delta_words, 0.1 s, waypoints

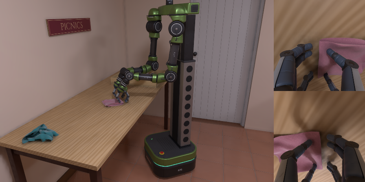R -187 701 1798, 1 100 -5, 94 1 35, 38, tips 0 -28 146, 12 28 147, -12 28 147. L -148 702 1691, -2 100 5, -96 -1 -28, 38, tips 0 28 145, 12 -27 146, -12 -27 146. Base. Camera 726, -1 34 94, 100 3 0

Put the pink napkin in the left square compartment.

R down 4 tipleft 1 open 1t500500500i500500500m500500500 L down 4 open 1t500500500i500500500m500500500 B500499501
